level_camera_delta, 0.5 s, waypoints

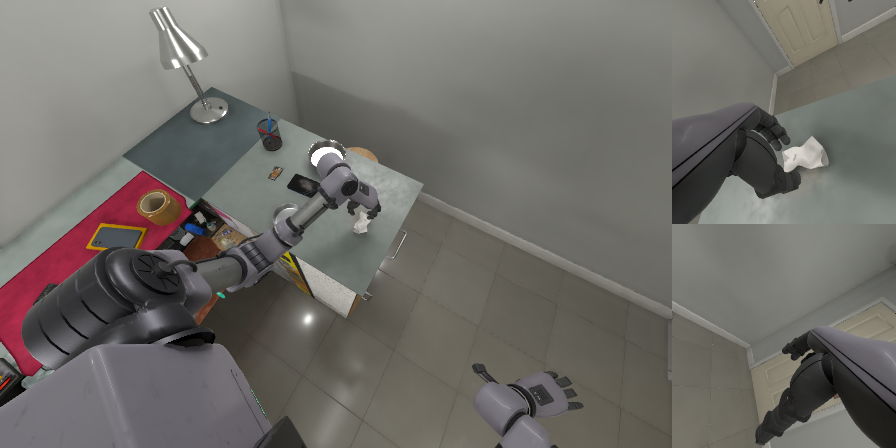R 520 750 -109, 51 84 -21, 82 -40 40, 96, tips 15 -12 123, 26 105 124, 5 106 125, -16 106 122, -40 102 103. L 84 706 386, -5 100 2, -99 -6 11, 40, tips 15 -19 124, 23 -75 125, 5 -75 125, -11 -40 66, -27 -38 60. Base. Camera 967, 0 90 44, 100 0 0

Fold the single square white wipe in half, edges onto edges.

R500500500500500500500t500500500i500500500m500500500r500500500 L504489492502425494499t500500500i500500500m500500500r500500499l500500500 B500500500
